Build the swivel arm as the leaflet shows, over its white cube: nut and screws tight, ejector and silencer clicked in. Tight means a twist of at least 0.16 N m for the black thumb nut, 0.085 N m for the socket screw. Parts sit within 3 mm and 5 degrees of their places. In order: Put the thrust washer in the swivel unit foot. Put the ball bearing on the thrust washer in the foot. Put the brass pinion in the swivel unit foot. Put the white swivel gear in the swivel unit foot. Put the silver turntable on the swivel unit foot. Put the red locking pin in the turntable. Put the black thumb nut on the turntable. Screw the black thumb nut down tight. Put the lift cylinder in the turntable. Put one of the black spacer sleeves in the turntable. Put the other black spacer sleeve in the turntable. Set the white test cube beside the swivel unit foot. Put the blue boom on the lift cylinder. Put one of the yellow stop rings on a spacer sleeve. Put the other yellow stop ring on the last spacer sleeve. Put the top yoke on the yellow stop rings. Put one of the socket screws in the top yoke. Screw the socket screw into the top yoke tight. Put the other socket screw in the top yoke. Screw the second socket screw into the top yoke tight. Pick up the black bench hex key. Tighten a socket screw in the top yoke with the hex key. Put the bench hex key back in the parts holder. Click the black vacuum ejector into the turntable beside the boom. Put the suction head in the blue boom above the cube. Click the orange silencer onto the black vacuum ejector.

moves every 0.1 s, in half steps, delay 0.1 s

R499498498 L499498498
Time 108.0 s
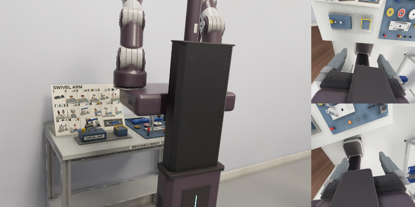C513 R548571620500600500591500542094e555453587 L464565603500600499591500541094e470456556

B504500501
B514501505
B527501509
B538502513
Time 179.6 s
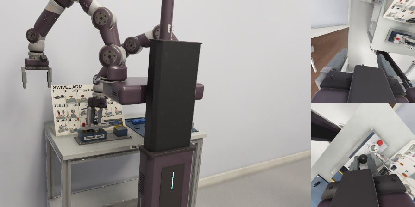C513 R424617601498595470400500508026e471509611 L366565558500600499586500551094e413456554

R502500499500594500500
R502500499500608500500
R500500500500612500500
R502500499499612498500
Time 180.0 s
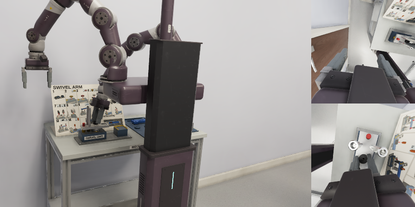C513 R424617601480595478426500567026e475504608 L366565558500600499586500551094e413456554

R500500500497614499500
R500500500498612501500
R502500499498598501500
R502500499498578501500
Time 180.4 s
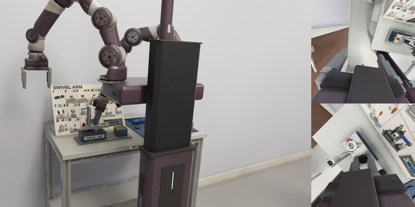C513 R424617601471596505512499599026e467497598 L365565558500600499586500551094e413456554

R502500499498546501500
hold
hold
hold
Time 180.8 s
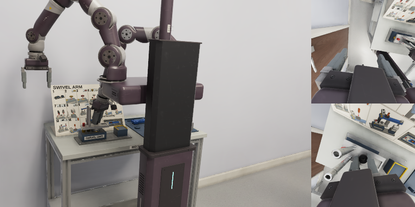C513 R424617601473596513540499592026e464496596 L366565558500600499586500551094e413456554

R502504499498468501515
R502506499498432501508
R502504499498406501500
R502500499499392498500e546528541 Le497500497
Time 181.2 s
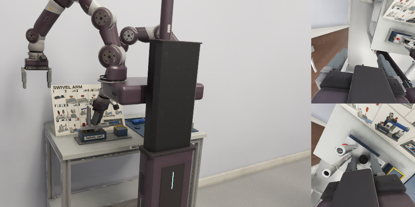C513 R424618601471596502507500600034e471500601 L365565558500600499586500551094e413456554

R504498501499386498500
R502498499498384501500
R502498499498384501500e493526530
R503498501500388500500
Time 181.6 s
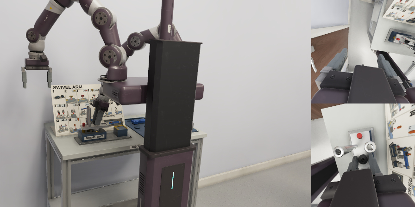C513 R424618601480596479428500570034e474506609 L366565558500600499586500551094e413456554

R503498501498402501500
R502498499498426501486
R504498499499488503500
R500498500501552502500
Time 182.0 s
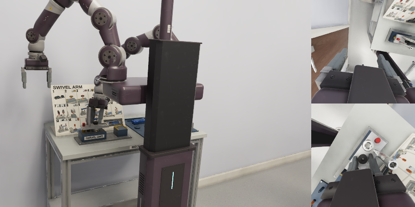C513 R424618601497595470401501515026e471510611 L365565558500600499586500551094e413456554

R500498500501590502500
R500498500500608500493
R500498500500616500504
R500498500500614500500
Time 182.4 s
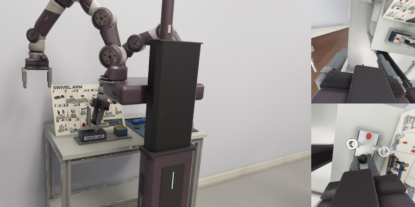C513 R424618601480595477426500567026e475506609 L366564558500600499586500551094e413456554

R500498500499612498500
R500498500500612500500
R500498500500596500500
R500498500498572501514
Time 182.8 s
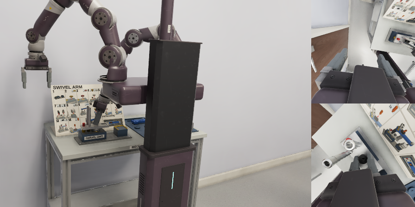C513 R424618601470595502504499600026e471500600 L365565558500600499586500551094e413456554

R500498500498512501508
R504500499500448500500
R502498499500410500500
R504498499499392498500e543526540 Le497500499
